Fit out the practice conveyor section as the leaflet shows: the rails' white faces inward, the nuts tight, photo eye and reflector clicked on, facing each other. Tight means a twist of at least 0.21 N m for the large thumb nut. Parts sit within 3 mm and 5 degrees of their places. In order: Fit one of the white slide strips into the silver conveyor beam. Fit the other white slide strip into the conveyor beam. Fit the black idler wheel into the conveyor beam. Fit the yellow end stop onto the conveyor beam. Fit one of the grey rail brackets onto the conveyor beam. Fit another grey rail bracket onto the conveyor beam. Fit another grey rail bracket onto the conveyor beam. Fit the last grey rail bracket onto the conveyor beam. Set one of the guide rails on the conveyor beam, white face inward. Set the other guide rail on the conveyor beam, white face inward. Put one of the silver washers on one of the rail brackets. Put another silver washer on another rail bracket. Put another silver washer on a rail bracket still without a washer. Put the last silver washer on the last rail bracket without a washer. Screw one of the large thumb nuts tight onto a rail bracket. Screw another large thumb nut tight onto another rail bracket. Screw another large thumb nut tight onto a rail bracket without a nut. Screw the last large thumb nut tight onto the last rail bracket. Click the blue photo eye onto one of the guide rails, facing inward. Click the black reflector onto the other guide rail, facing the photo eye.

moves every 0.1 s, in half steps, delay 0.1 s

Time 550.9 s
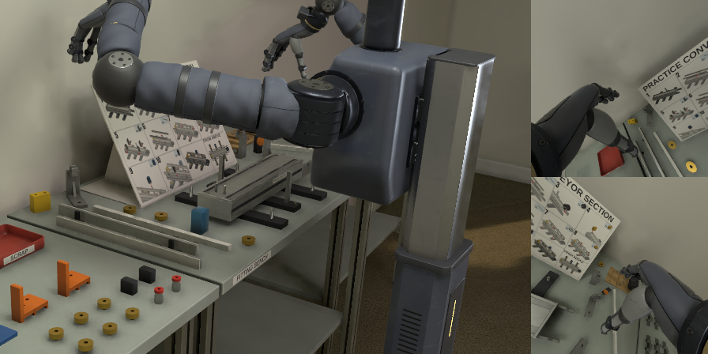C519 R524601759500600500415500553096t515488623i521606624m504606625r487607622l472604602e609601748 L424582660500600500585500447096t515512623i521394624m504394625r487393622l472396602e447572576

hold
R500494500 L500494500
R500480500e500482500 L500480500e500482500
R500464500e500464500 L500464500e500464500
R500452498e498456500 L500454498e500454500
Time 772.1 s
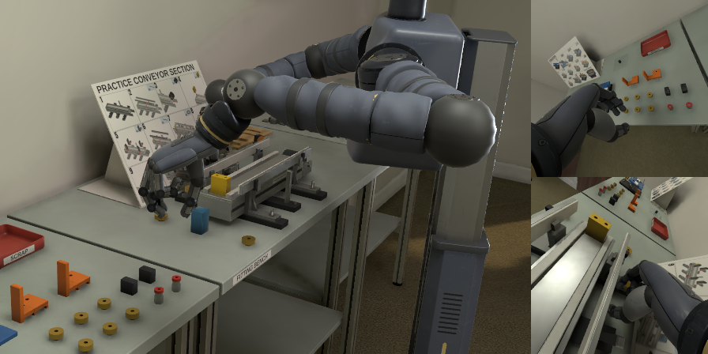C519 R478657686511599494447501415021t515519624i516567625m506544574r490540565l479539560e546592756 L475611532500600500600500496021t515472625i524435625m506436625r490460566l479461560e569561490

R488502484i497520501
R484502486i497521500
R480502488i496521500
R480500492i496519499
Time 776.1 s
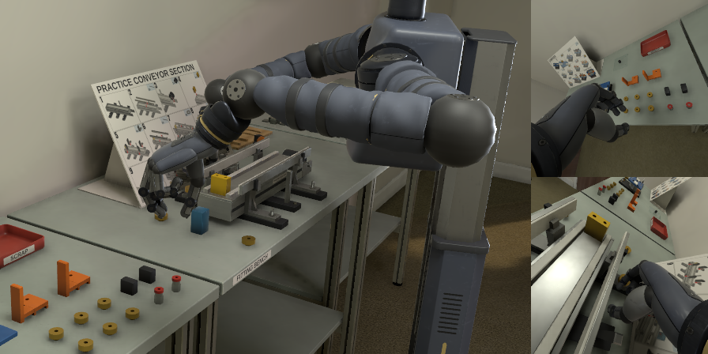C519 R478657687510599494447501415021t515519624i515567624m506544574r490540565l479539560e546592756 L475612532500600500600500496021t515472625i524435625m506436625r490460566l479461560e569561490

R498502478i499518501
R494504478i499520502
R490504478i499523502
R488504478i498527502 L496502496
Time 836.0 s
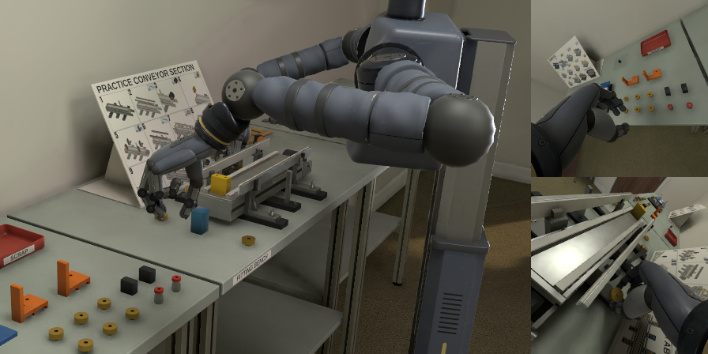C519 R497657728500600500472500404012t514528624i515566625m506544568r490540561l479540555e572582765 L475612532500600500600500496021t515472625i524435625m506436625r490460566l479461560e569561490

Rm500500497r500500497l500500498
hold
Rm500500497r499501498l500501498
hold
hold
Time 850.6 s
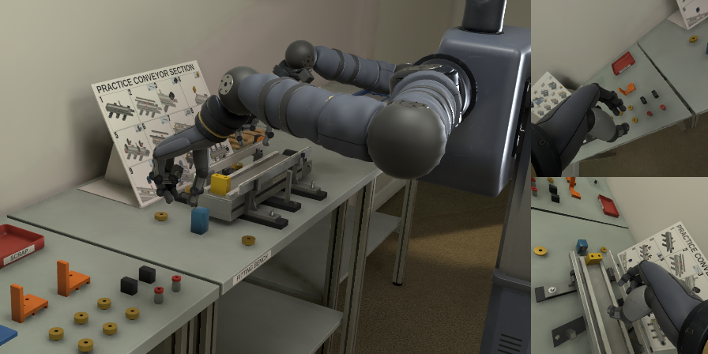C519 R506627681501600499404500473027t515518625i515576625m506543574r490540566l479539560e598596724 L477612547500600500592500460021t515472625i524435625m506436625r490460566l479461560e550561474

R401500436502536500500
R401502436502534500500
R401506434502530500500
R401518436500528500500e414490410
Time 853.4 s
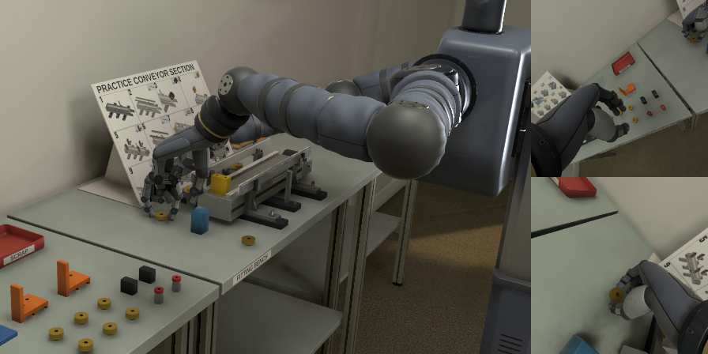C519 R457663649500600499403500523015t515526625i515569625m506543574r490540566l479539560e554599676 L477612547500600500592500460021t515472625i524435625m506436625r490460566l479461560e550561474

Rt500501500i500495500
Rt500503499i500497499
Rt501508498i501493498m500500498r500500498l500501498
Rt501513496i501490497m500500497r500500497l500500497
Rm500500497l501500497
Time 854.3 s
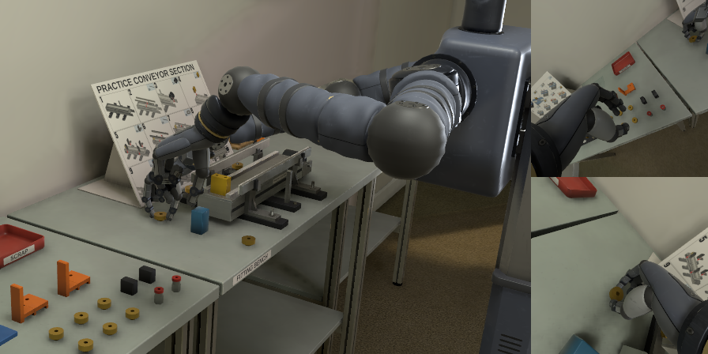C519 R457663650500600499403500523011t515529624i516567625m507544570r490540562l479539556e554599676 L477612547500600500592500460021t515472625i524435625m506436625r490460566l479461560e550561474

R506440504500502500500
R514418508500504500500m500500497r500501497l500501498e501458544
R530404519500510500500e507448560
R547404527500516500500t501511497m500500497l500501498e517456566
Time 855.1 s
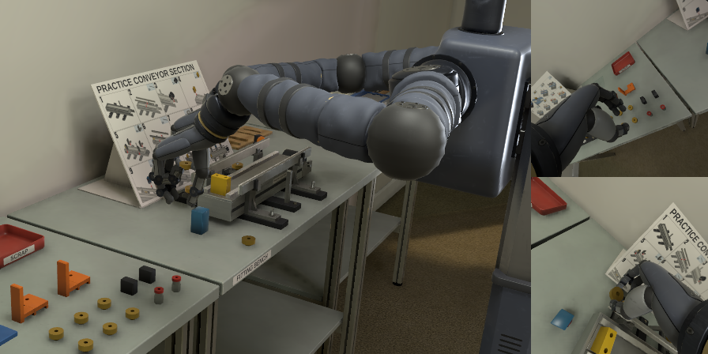C519 R472634658499600500409499542012t515529624i515567625m507544563r490542556l479540551e560587697 L477612547500600500592500460021t515472625i524435625m506436625r490460566l479461560e550561474

R593490554500550498500e539498547
R593496556500552498500e537494543
R591498556500552498500e537502537
R591498554500554496500e537512531
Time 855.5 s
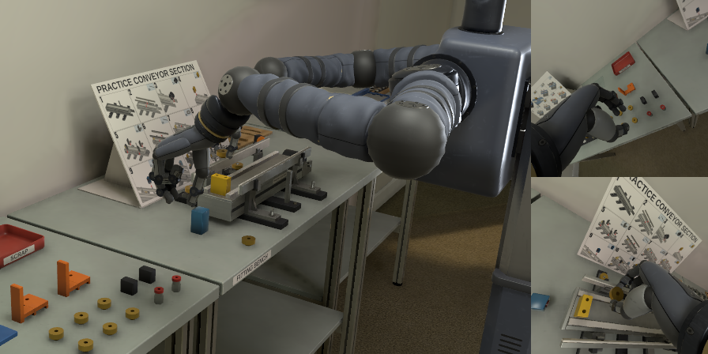C519 R489630668498600499426499567012t515529624i515567625m507545563r490543556l478541551e569586709 L477612547500600500592500460021t515472625i524435625m506436625r490460566l479461560e550561474

R591498554500554496500e535498531
R591498554500554498500e535472537
R593498556500554498500e537452541
R593498556500552496500e541446541
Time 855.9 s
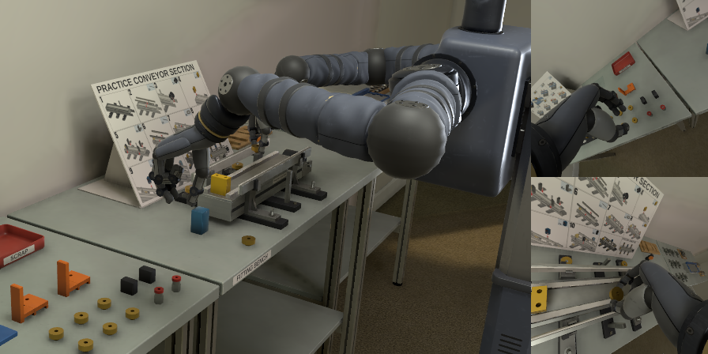C519 R511630682498600499462500593012t515529624i515567625m507545563r490543556l478541550e578585716 L477612547500600500592500460021t515472625i524435625m506436625r490460566l479461560e550561474

R593504556500548496500e547448539
R595512556500546498500e553450537
R593530556500540498500e557460533
R585548550500534498500e553468527
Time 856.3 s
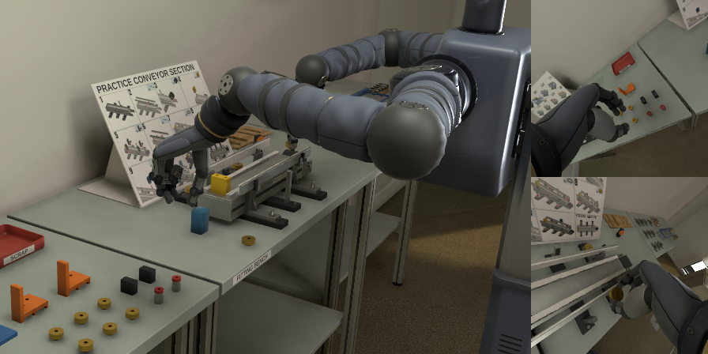C519 R531630694498600500497500600012t515529624i515567625m507545563r490543556l478541550e588574725 L477612547500600500592500460021t515472625i524435625m506436625r490460566l479461560e550561474

R561564537500524498500e532482515
R538572523500514498500e516510506
R516564510e504526500
R504546502500502498500
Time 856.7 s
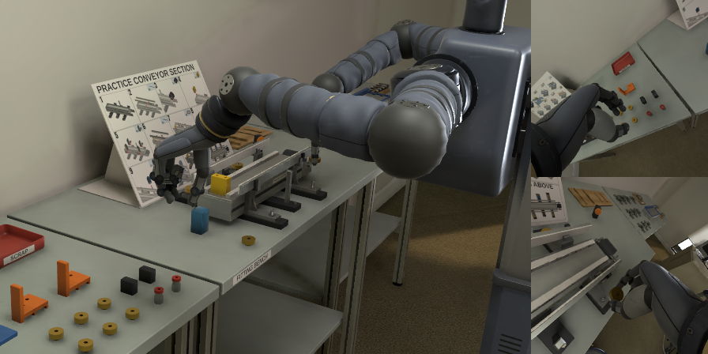C519 R545643702499600500516500599012t515529624i515567625m507545563r490543556l478541550e596571729 L477612547500600500592500460021t515472625i524435625m506436625r490460566l479461560e550561474

R502524500
hold
hold
hold
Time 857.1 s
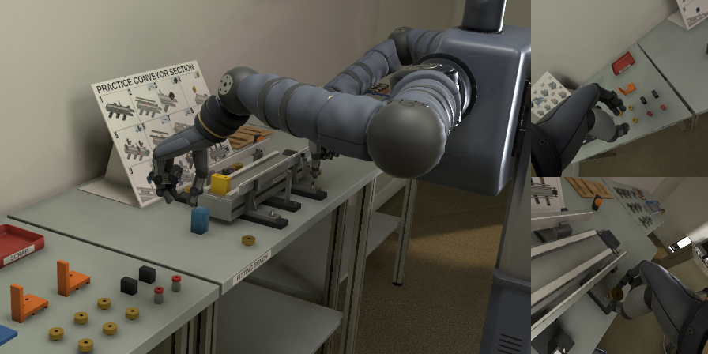C519 R546650702500600500517500599012t515529624i515567625m507545563r490543556l478541550e596574729 L477612547500600500592500460021t515472625i524435625m506436625r490460566l479461560e550561474

R496506500
R492512498
R494512498
R496508500
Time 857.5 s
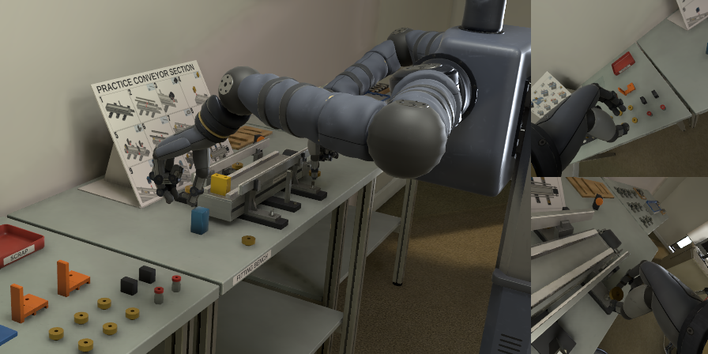C519 R545651702500600500517500599012t515529624i515567625m507545563r490543556l478541550e595575728 L477612547500600500592500460021t515472625i524435625m506436625r490460566l479461560e550561474

hold
hold
hold
R500500498
R502502498498502500500
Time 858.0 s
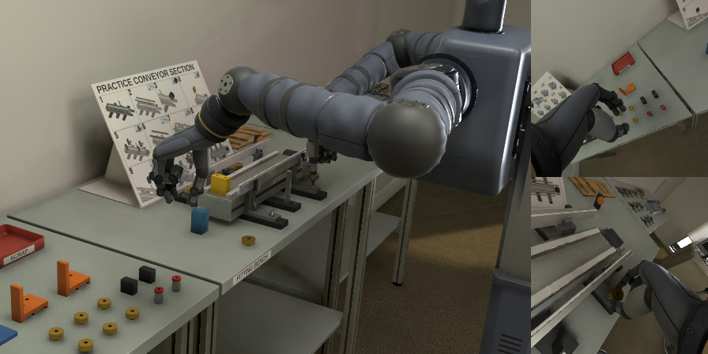C519 R544652702500600500517500599012t515529624i515567625m507545563r490543556l478541550e594576728 L477612547500600500592500460021t515472625i524435625m506436625r490460566l479461560e550561474

R502506498
R500508500
R500510500
R500510500
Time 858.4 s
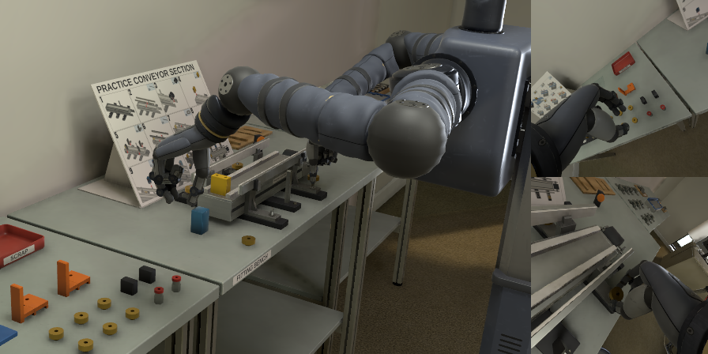C519 R544654702500600499518501598012t515529624i515567625m507545563r490543556l478541550e594576728 L477612547500600500592500460021t515472625i524435625m506436625r490460566l479461560e550561474

R500510500
R500510500
R500508500
hold
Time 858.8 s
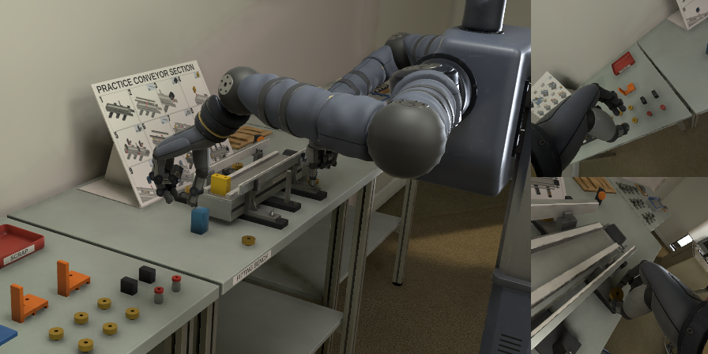C519 R545656702500600499518501598012t515529624i515567625m507545563r490543556l478541550e594578727 L477612547500600500592500460021t515472625i524435625m506436625r490460566l479461560e550561474

hold
hold
R500500496504500506500t501506499i501494499
R502500490508500514500t500499500i500499500
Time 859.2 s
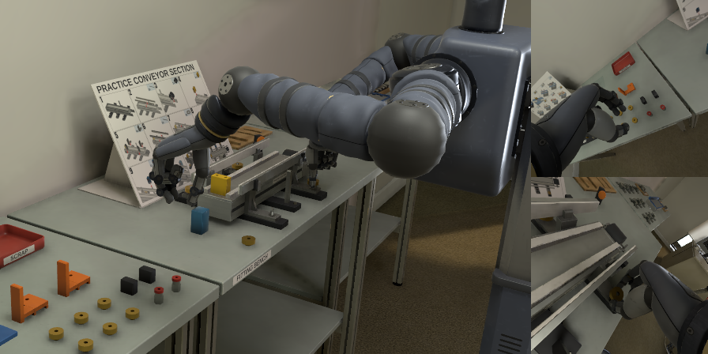C519 R545656702499600500518501598012t515529624i515567625m507545563r490543556l478541550e594578727 L477612547500600500592500460021t515472625i524435625m506436625r490460566l479461560e550561474

R502500486510500518500t500498500i500501500
R504500486506500514500t500496500i500501499
R506500486t500495500i500501499
R506500486t500492500i500501499m500499503r500499502l500499501e492496498
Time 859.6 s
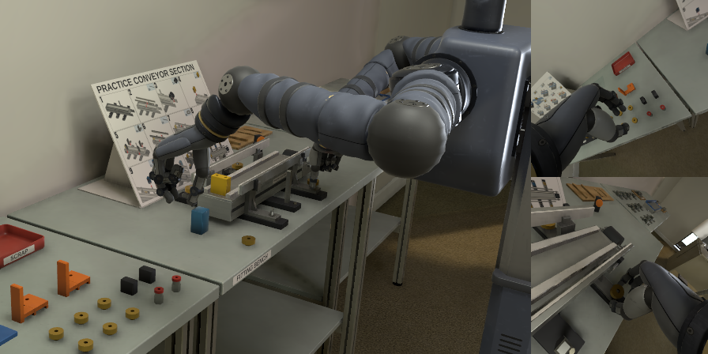C519 R545656700489599505518497598018t515527624i515575626m507545563r490543556l478541550e594580727 L477612547500600500592500460021t515472625i524435625m506436625r490460566l479461560e550561474

R508500486t500493500i500501500m500499506r500496504l500499503
R508500486r500499505l501498506
R508500488i500496500m500500506r500499503l500500504
R506500488m500500505r500500506l500500502
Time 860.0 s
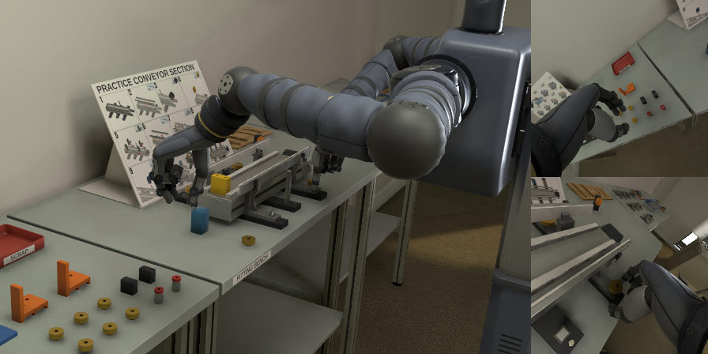C519 R546656698489599505518497598028t515520624i515581626m507544568r490541560l478540555e593579727 L477612547500600500592500460021t515472625i524435625m506436625r490460566l479461560e550561474

R504500486i501493499m500499505l500500502
R502500484i501492499r500500504
R500500484i501491499r500500502
R498500484i501490500l500500502
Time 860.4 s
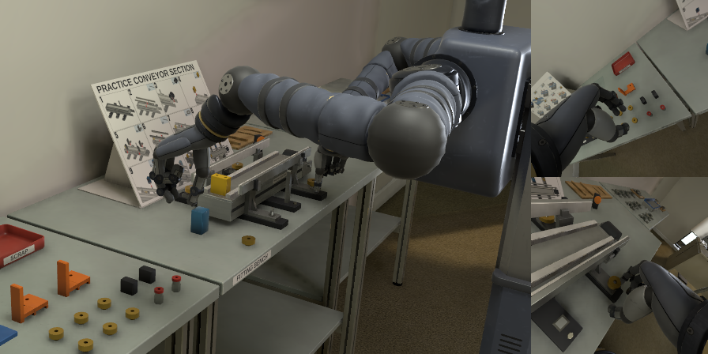C519 R547656696489599505518497598028t515519624i514581625m507543574r490541565l478540557e593580726 L477612547500600500592500460021t515472625i524435625m506436625r490460566l479461560e550561474

R496500484i502489500
R492500486
R488500490i503491499l501500501
R484498492
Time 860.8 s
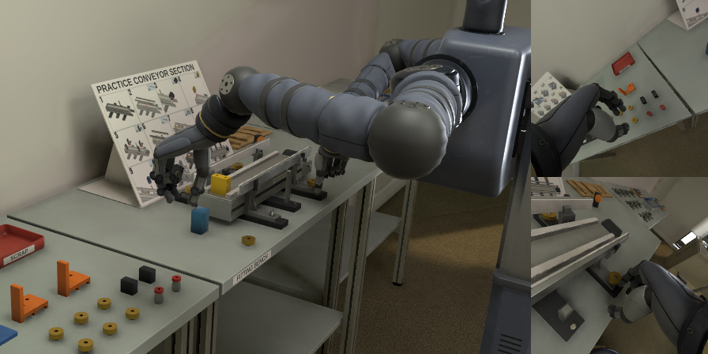C519 R547656693489599505518497598024t515519624i514574625m507543574r490540566l478540559e591581725 L477612547500600500592500460021t515472625i524435625m506436625r490460566l479461560e550561474

R484498494l501499501
R484500496i502500500
R486502500i501503501
R488502504i500505501
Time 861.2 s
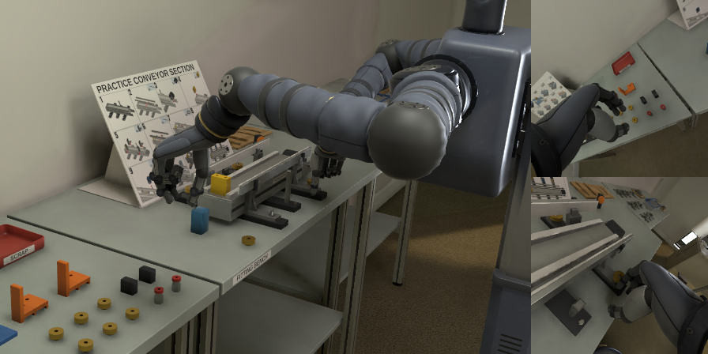C519 R544656691489599505518497598021t515519624i516568624m507543574r490540566l479539560e589582724 L477612547500600500592500460021t515472625i524435625m506436625r490460566l479461560e550561474

R488502506i500506501
R486502506i500508501
R488502508i500510501
R490502512i499510501
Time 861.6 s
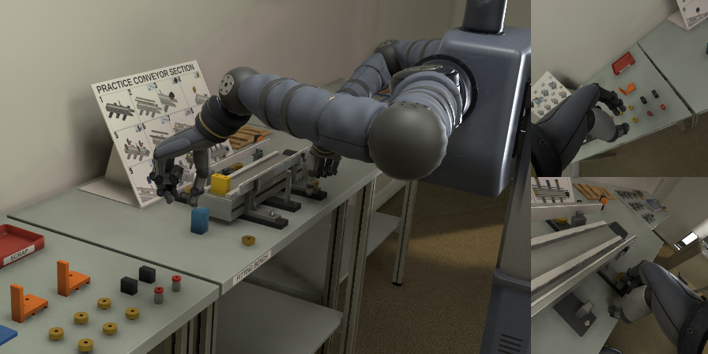C519 R542656691489599505518497598022t515519624i516569624m507543574r490540566l479539560e587582723 L477612546500600500592500460021t515472625i524435625m506436625r490460566l479461560e550561474

R494500514i499511501
R496500516i499512501
R498502518i499513501
R500502518i498514501
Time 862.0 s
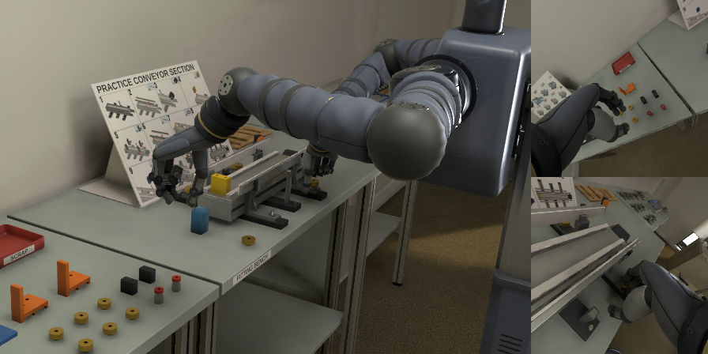C519 R540656693489599504517498598022t515519624i516570625m507543574r490540566l479539560e587581724 L477612546500600500592500460021t515472625i524435625m506436625r490460566l479461560e550561474

R504502518i498515501
R508504518i497516501
R512504518i497516500
R514502518i497513500
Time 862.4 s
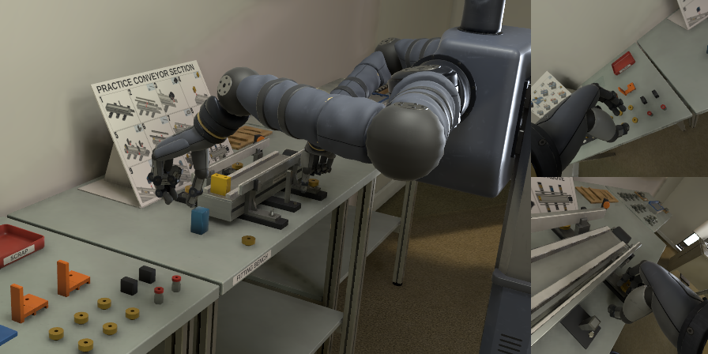C519 R539656695488599505517497599026t515519624i516578626m507543574r490540566l479539560e588581724 L477612546500600500592500460021t515472625i524435625m506436625r490460566l479461560e550561474

R516502514i497507499
R514500508i498500499e506490504
R512500504i500491500e506492504
R510500502i501488500
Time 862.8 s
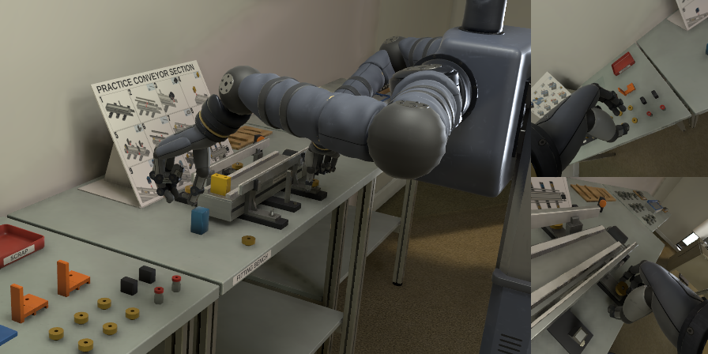C519 R542656698489599505518497598030t515519624i513586625m507543574r490540566l479539560e591580726 L477612547500600500592500460021t515472625i524435625m506436625r490460566l479461560e550561474

R512500502i501489500
R512500502i501489500
R512500496i501489499
R512500490i501489499
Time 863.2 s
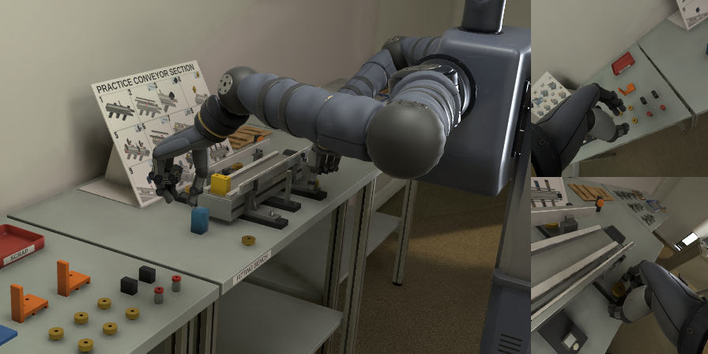C519 R544656699489599505518497598027t515519624i515579626m507543574r490540566l479539560e593579727 L477612547500600500592500460021t515472625i524435625m506436625r490460566l479461560e550561474

R510500488i501489499
R508500488i501488499
R508500486i501487498
R504500484i501486498
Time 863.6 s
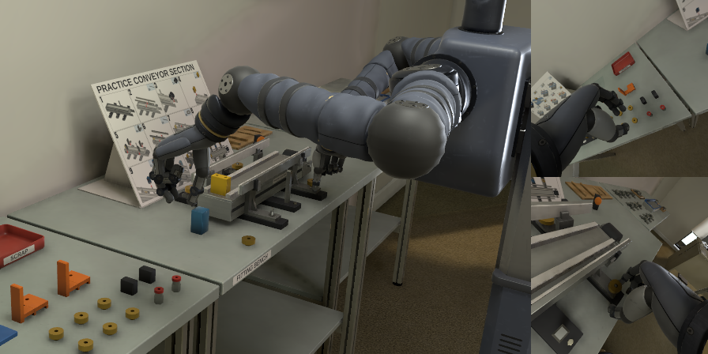C519 R546656698489599505518497598027t515519624i514579626m507543574r490540566l479539560e594580727 L477612547500600500592500460021t515472625i524435625m506436625r490460566l479461560e550561474

R498500484i502487498
R496498484500498500500
R494498482i503488499
R492500484
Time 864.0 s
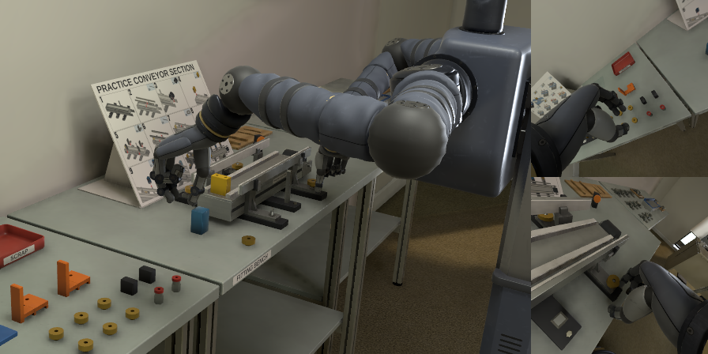C519 R548656695489599505518497598023t515519624i514572625m507543574r490540566l479539560e593581726 L477612547500600500592500460021t515472625i524435625m506436625r490460566l479461560e550561474

R488500488i502493499
R488500492i501498500
R488500494i501502500
R488500494i500504501
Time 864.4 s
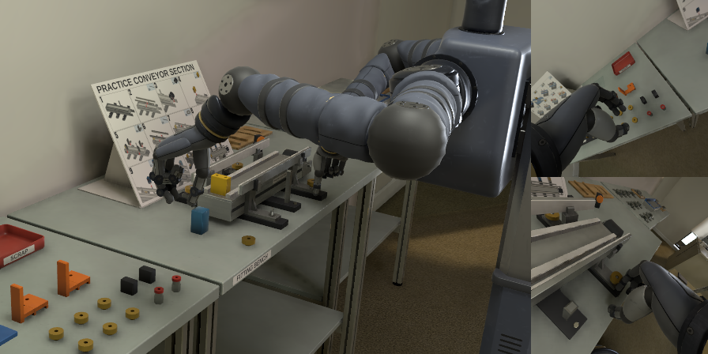C519 R546656693489599505518497598019t515519624i516564624m507543574r490540566l479539560e590582725 L477612547500600500592500460021t515472625i524435625m506436625r490460566l479461560e550561474

R488500494i500506501
R488500498i500507501
R486500502i500507501
R484500506i500508501
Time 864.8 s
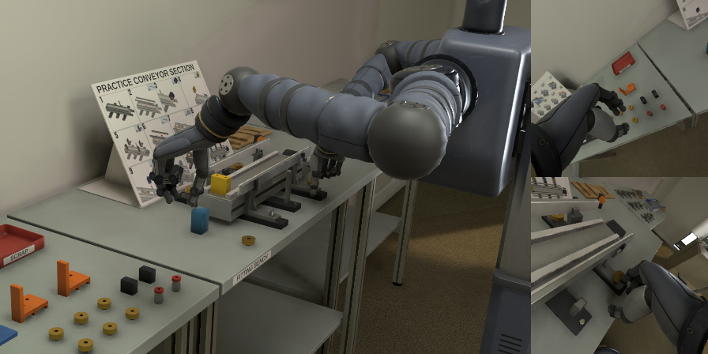C519 R544656691489599505517497598021t515519624i516568625m507543574r490540566l479539560e588582724 L477612547500600500592500460021t515472625i524435625m506436625r490460566l479461560e550561474

R484502508i499509501
R488502508i499510501
R490502510i499511501
R492502514i499511501e500492502
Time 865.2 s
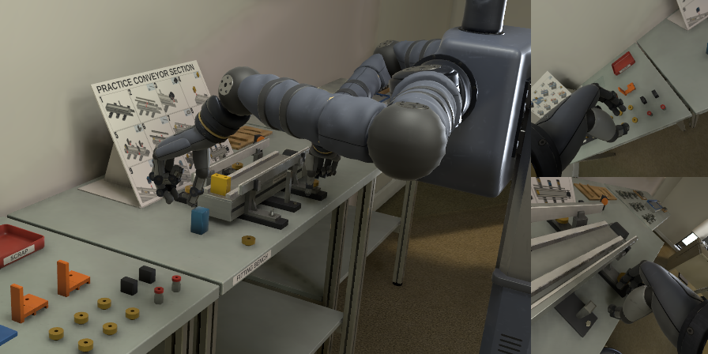C519 R542656692489599505517497598022t515519624i516569625m507543574r490540566l479539560e587582723 L477612546500600500592500460021t515472625i524435625m506436625r490460566l479461560e550561474

R494502518i499512501e504492504
R496502518i499513501e506490506
R500502518e506494504
R504502518i498514500
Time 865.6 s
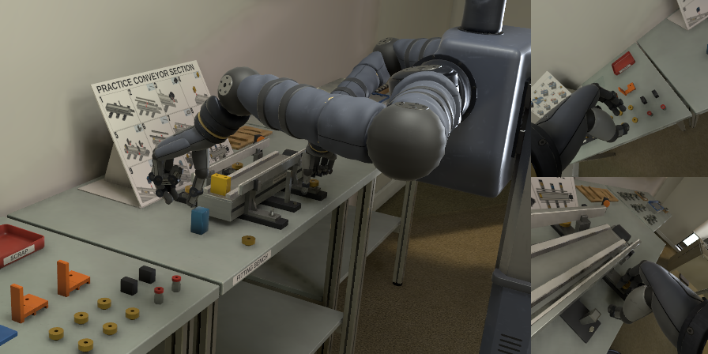C519 R540656693489599505517497599022t515519624i516570625m507543574r490540566l479539560e587581723 L477612546500600500592500460021t515472625i524435625m506436625r490460566l479461560e550561474

R510502518
R512502518i497514500
R514502518
R516502514i496510500
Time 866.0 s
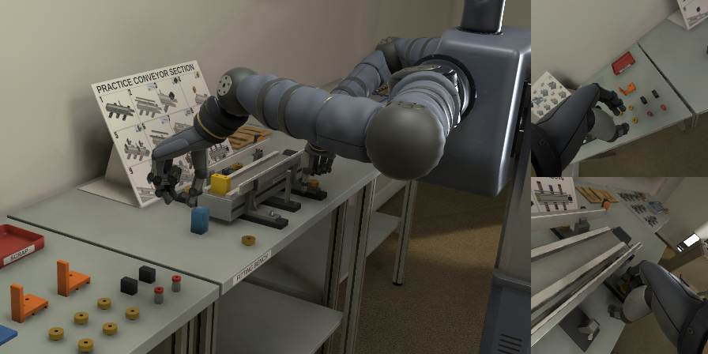C519 R539656696489599505517497599027t515519624i516579625m507543574r490540566l479539560e589580724 L476612547500600500592500460021t515472625i524435625m506436625r490460566l479461560e550561474

R516500508i497503500
R514500504i498498500
R512500502i500494500
R510500502i501491500
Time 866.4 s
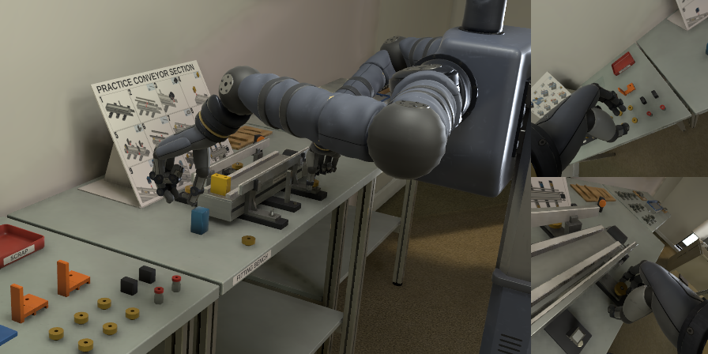C519 R543657698489599505517497598030t515519624i513585625m507543574r490540566l479539560e591580726 L477612547500600500592500460021t515472625i524435625m506436625r490460566l479461560e550561474

R510500502i502490500
R512500498i501489500
R512500492i501490499
R510500488i501490499
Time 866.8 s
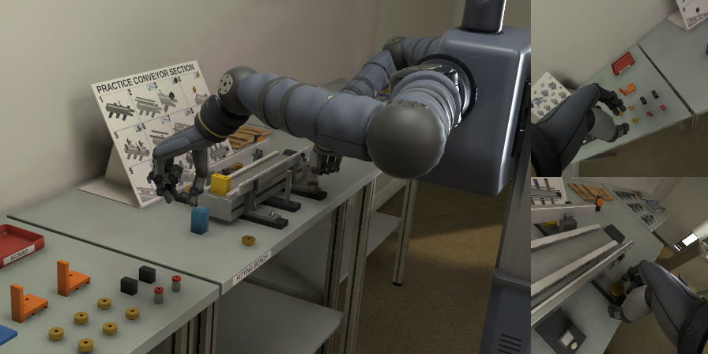C519 R545657699489599505517497598027t515519624i514580626m507543574r490540566l479539560e593580727 L477612547500600500592500460021t515472625i524435625m506436625r490460566l479461560e550561474

R508500488i501489499
R506500488i501488499
R504500486i501487499
R500500484
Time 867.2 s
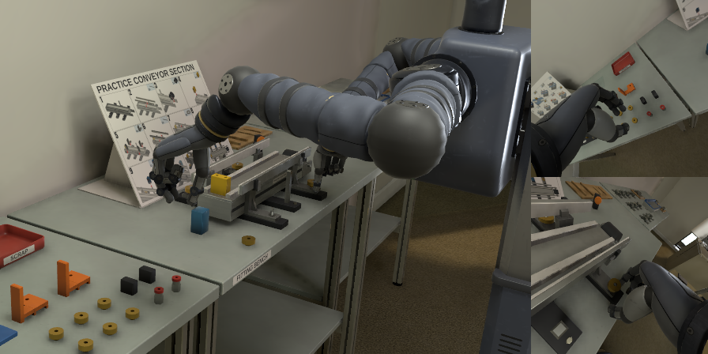C519 R547657697489599505518497598026t515519624i514578626m507543574r490540566l479539560e594581727 L477612547500600500592500460021t515472625i524435625m506436625r490460566l479461560e550561474

R496500482i502488498
R494500482i503489498
R492498484
R488498488
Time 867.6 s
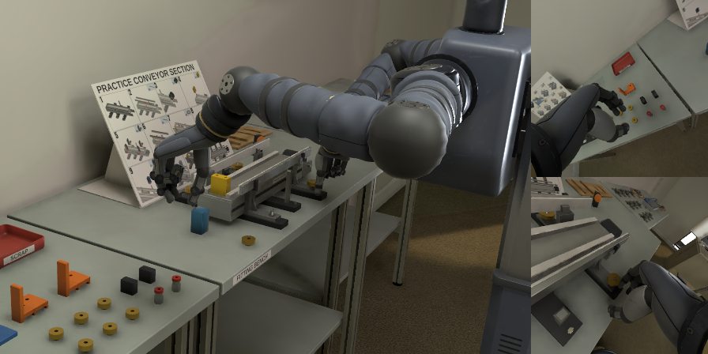C519 R548657694489599505518497598022t515519624i515570624m507543574r490540566l479539560e592582726 L477612547500600500592500460021t515472625i524435625m506436625r490460566l479461560e550561474

R486498492i501497500
R488500494i501500500
R488500494i500503501
R488502494i500505501
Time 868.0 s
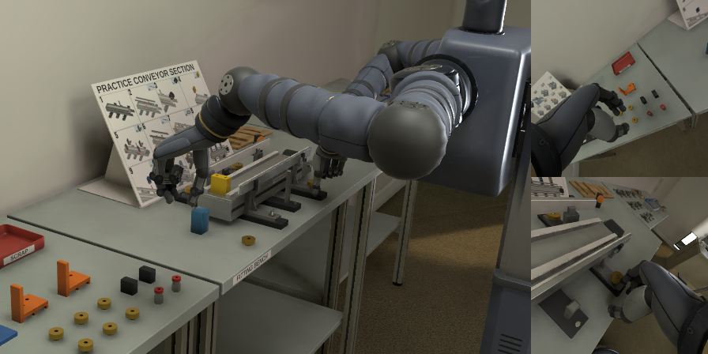C519 R546657692489599505518497598020t515519624i516566624m507543574r490540566l479539560e590582725 L477612547500600500592500460021t515472625i524435625m506436625r490460566l479461560e550561474

R486502498i500506501e488494496
R486500502i500507501
R488500504i500508501
R488500506i499508501
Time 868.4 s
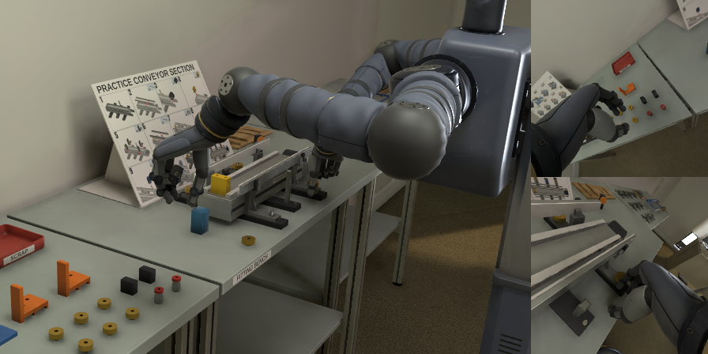C519 R543657691489599505517497598021t515519624i516569624m507543574r490540566l479539560e587582724 L477612546500600500592500460021t515472625i524435625m506436625r490460566l479461560e550561474

R488502508i499509501
R490502512i499510501
R494502514
R496502516i499511501
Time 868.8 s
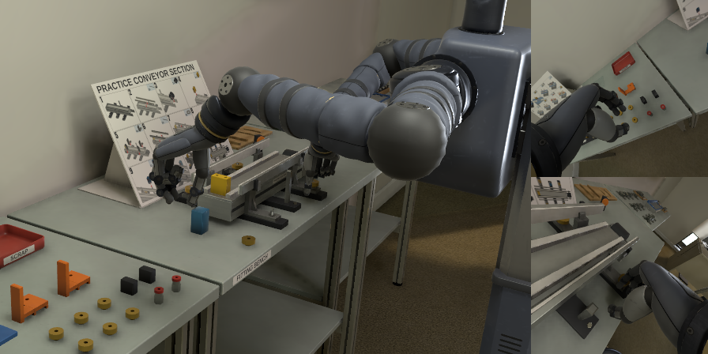C519 R541657692489599505517497598022t515519624i516569625m507543574r490540566l479539560e587582723 L477612546500600500592500460021t515472625i524435625m506436625r490460566l479461560e550561474

R498502516i499512501
R500502518i499513501
R504502518i498514501
R508504518i498515501
